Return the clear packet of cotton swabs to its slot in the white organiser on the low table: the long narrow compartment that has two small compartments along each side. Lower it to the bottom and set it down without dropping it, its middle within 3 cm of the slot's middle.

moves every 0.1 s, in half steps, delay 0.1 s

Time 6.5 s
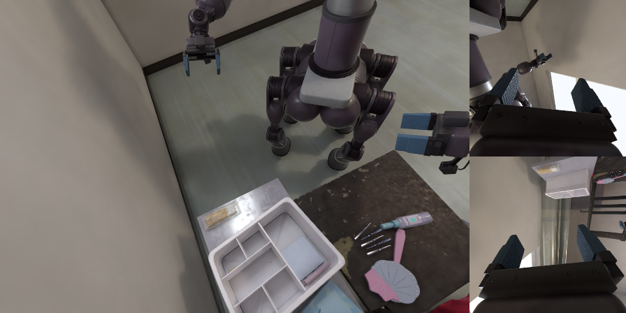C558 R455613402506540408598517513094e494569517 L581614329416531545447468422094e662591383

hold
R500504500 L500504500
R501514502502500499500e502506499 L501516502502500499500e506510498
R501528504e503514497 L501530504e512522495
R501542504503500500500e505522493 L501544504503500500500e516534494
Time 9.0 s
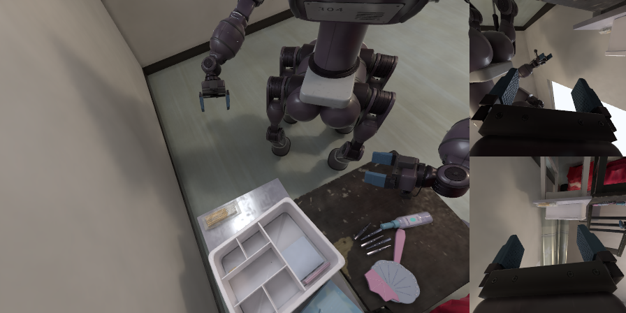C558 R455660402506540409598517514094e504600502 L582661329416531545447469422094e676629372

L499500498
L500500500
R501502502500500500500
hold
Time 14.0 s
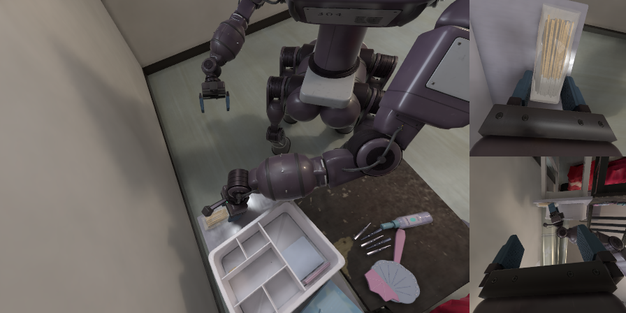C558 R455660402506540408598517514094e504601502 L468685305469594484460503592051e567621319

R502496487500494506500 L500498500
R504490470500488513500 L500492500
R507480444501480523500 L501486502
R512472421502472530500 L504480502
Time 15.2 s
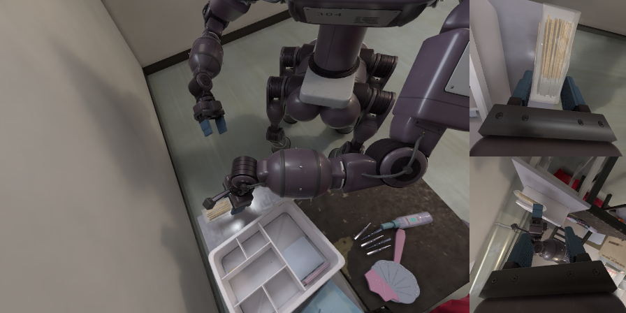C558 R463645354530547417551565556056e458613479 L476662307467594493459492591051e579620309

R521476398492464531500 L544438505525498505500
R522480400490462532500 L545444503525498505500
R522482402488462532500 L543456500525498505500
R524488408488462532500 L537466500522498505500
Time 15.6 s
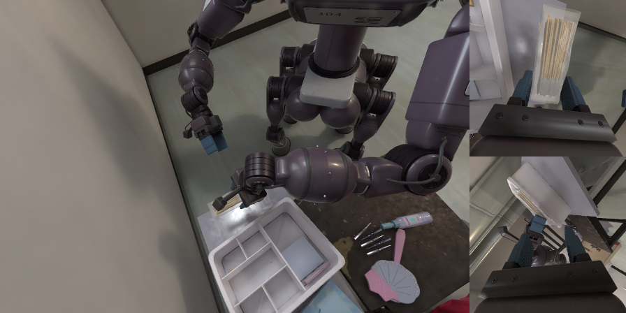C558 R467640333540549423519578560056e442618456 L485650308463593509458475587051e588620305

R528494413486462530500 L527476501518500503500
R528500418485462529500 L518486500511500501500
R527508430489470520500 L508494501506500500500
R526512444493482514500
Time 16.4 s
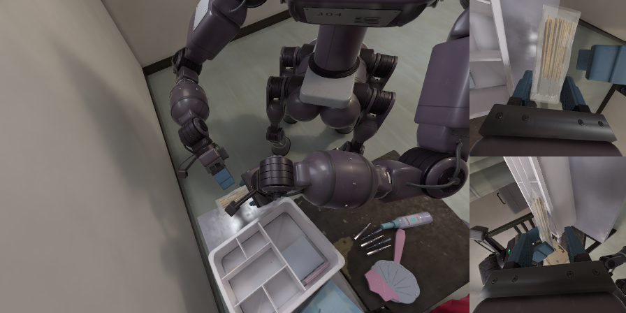C558 R476642310550551430484584551056e435623428 L490647308462591517458467585051e592621304

hold
hold
hold
R505500493
R508502485
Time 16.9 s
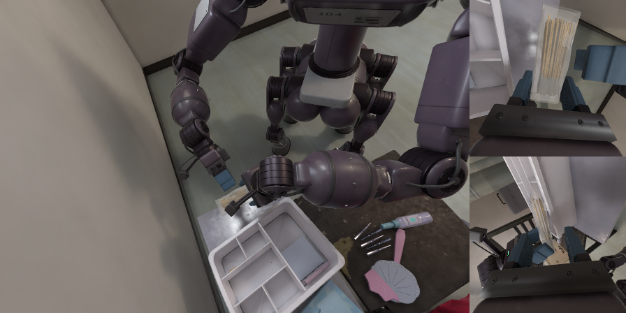C558 R477642309550552430484584551056e435623427 L490647308462591517458467585051e592621304

R511506480
R513510478
R511510482
R508506488
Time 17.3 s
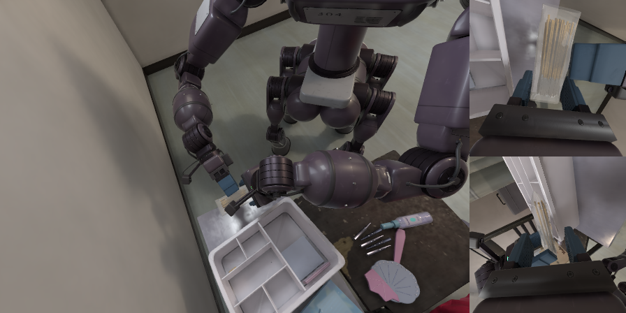C558 R479644305550552430484584551056e437625423 L489647308462591517458467585051e592621304

hold
hold
R500500500498500501462
hold
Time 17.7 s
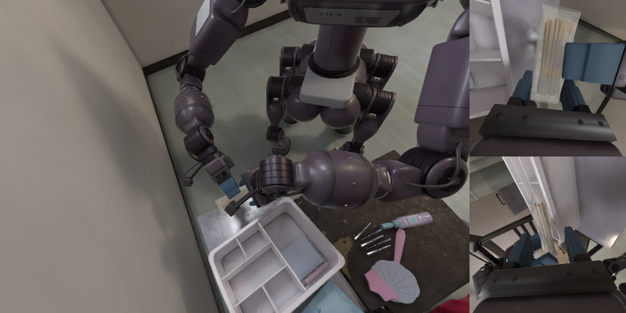C558 R479644305550551430484585551056e438626422 L490647308462591517458467585051e592621304

hold
hold
hold
hold
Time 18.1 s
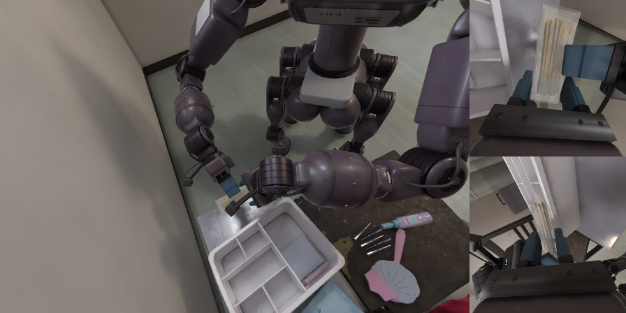C558 R479644305550551430484585551023e438626422 L490647308462591517458467585051e592621305

hold
hold
L500498500500500500521
hold
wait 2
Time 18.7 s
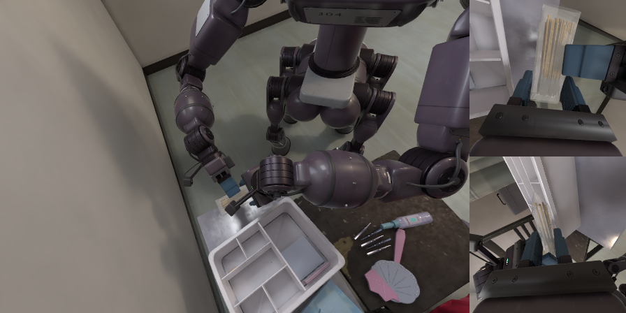C558 R479644305550551430484585551023e438626423 L490646308462591517458467585071e592621304

hold
hold
L507490499
L521472500
R501498492504500502500 L545454503
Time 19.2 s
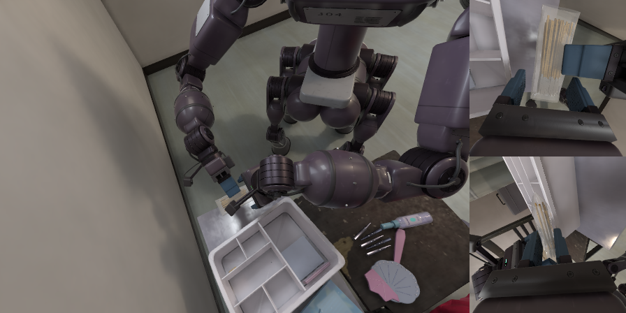C558 R479644305550551430484585551023e438626422 L491644307462591517458467585072e594621304

R505498478509500508500 L570442514
R509496452516498515500 L588436519
R515492429524496522500 L595438524
R517486409529496528500 L584444521502500499500e562488483
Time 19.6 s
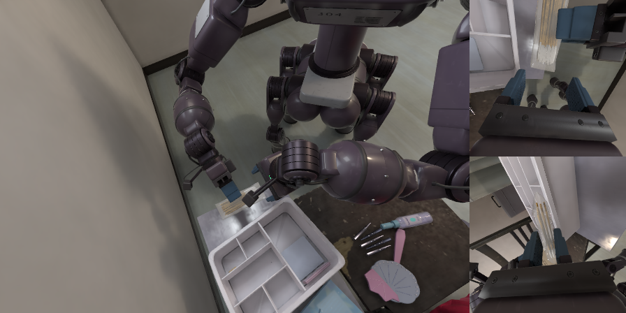C558 R481643296545563437475577559023e437625409 L508631311461591516458467585072e607620301

R518482401533496529500 L563454515
R518482398533494529500 L536466506
R518482398533494529500 L515484503
R517486403535494531500
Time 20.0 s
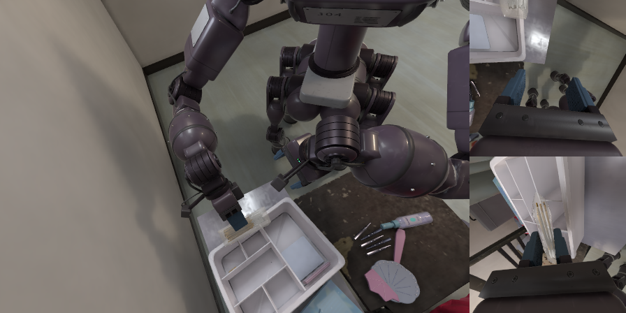C558 R485640278534582453460557572023e441618376 L517624313462591517458467584072e613618298

R515492410536494530500
R513502426536494530500
R508516445535494528500 L500500500
R504524468528494523500
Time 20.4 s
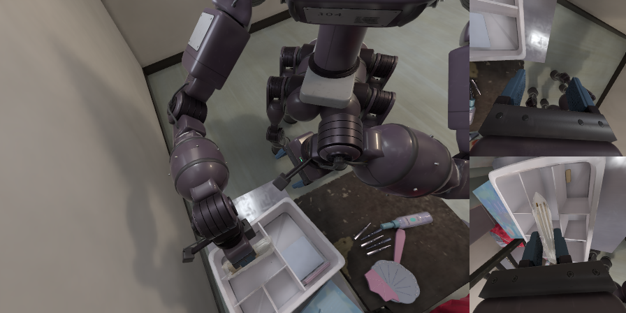C558 R488641259513597481447523581023e452607350 L517624313462591517458467584072e613618298

R501522486516496513500
R500514497
R500506500501500502500
hold
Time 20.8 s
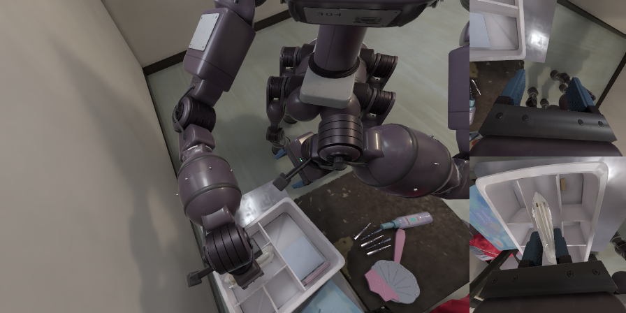C558 R488644257508599489444514582023e456605345 L517624313462591517458467584072e613618298

hold
R500500500 L500500500
R500506497499500498500
R500514494497500497500
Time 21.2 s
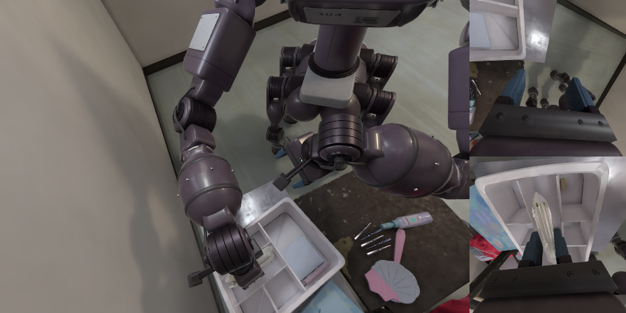C558 R488645257508599488444514582023e457605345 L517624313462591517458466584072e613618298

R502528493495500497500
R502544490
R504558489
R504566489499500498500
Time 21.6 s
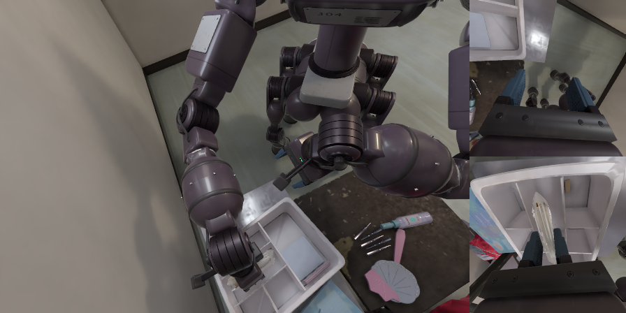C558 R488653255509599487444516582023e460608345 L517624313462591517458467584072e613618298

R505568490
R503568492e525510495
R506560492e525506492
R505550493e523506493
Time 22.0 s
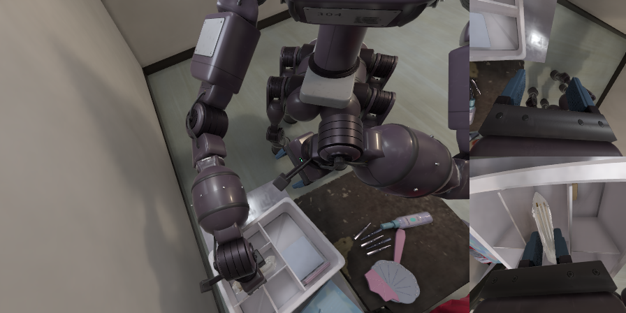C558 R490668253510599486444517581023e465610344 L517624313462591517458467584072e613618298

R505538496
R502528496
R502516496
R502510499
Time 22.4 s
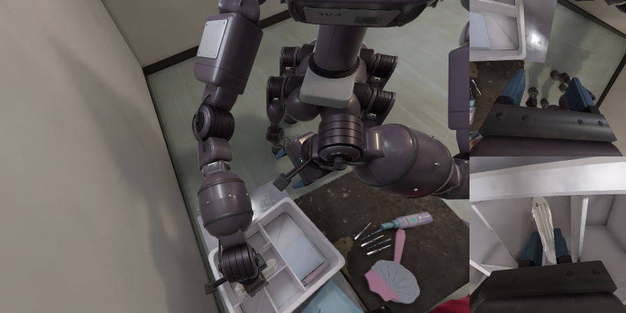C558 R490673252510598486444517581023e469611343 L517624313462591517458467584072e613618298

R500506500
hold
R500506500
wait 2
R500500500500500500500
hold
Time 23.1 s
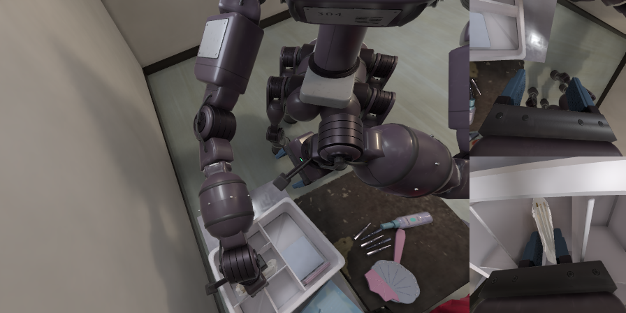C558 R490673252510599487444517581023e469611342 L517624313462591517458466584072e613618298

hold
hold
R500502500500500500515
R500502500500500500505
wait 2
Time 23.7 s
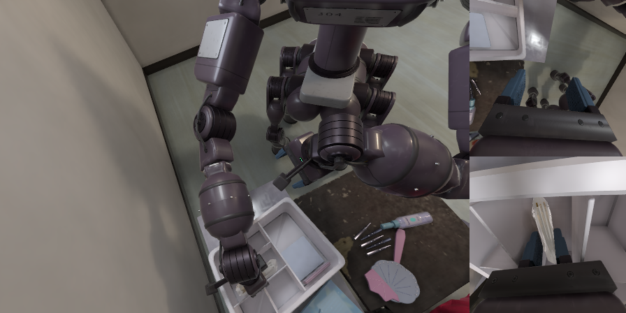C558 R490673252510599487444517581026e469611342 L517624313462591517458467584072e613618298

R498502501503500503500
R494502508515500511500
R490500513526500518500
R490496516528500521500
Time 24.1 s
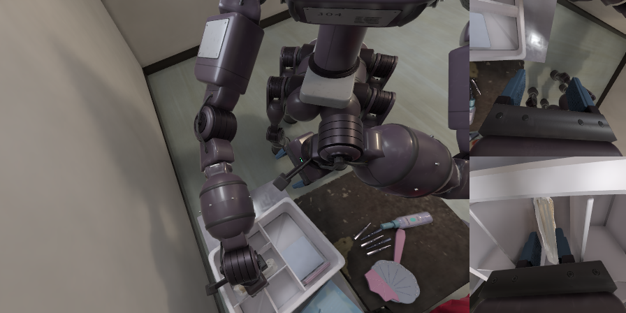C558 R489673253503600496444505582028e472609339 L517624313462591517458466584072e613618298

R490496516526500518500
R494496508515502511500
R498490501
R500482500501500502500
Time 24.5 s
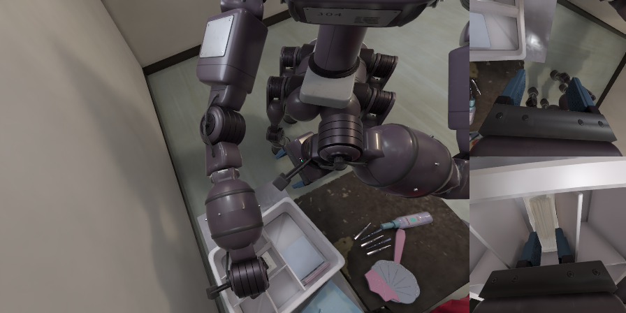C558 R488673255494600508444490583028e476605335 L517624313462591517458466584072e613618298

R500468497
R503448495
R505432493497500500500
R506420492492500499500
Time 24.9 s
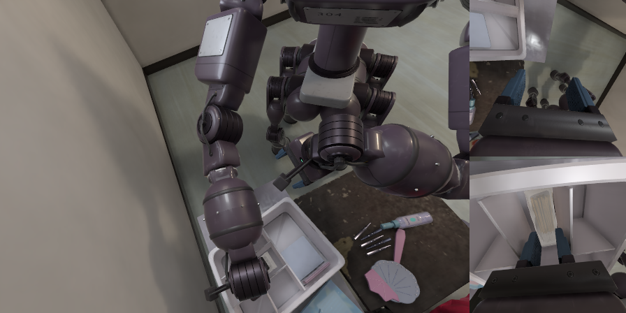C558 R488664255494600508444490582028e472604336 L517624313462591517458466584072e613618298

R503418497484500500540
R502426509476500502540e437502531
R503438521470500502540e430510544
R503448531469500503540
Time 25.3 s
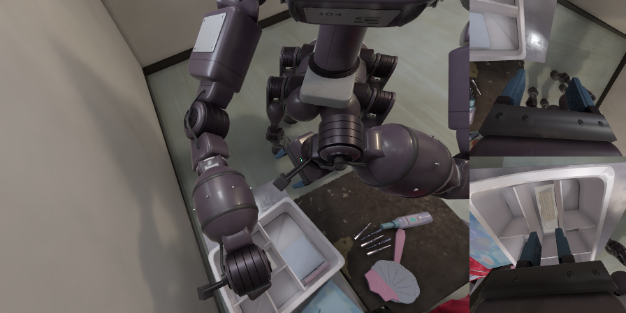C558 R489648255493600494444501583033e460604341 L517624313462591517458466584072e613618298

R503456534470500502530
R502468527479500500500
R502482517487500500500
R501492507
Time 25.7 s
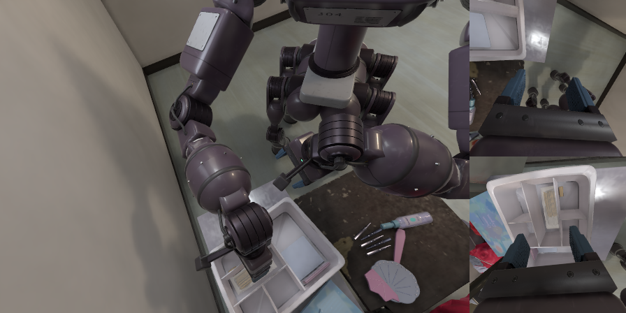C558 R489639262492596475444516581070e452606349 L517624313462591517458466584072e613618298

hold
hold
R500502500
hold
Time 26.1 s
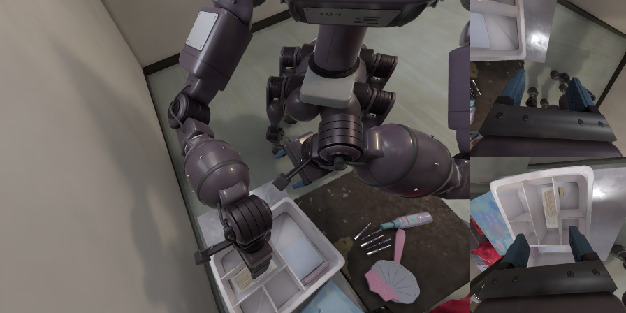C558 R489639262491596474444517581070e452607350 L517624313462591517458466584072e613618298

hold
hold
hold
hold
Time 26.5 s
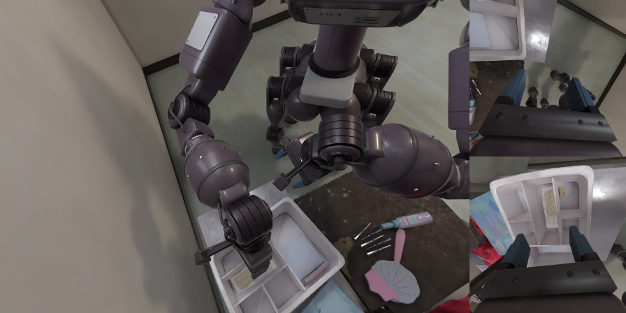C558 R489639262491596474444517581070e452607350 L517624313462591517458466584072e613618298

hold
hold
hold
hold
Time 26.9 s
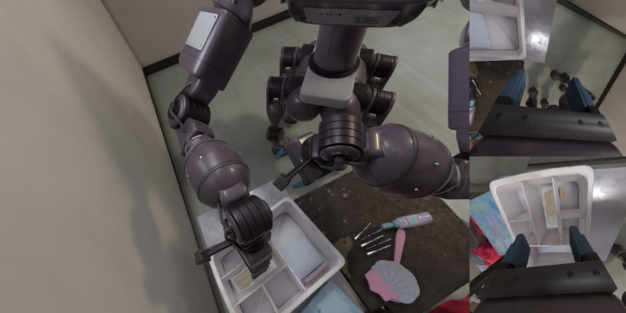C558 R489639262491596475444517581070e452607350 L517624313462591517458466584072e613618298

done
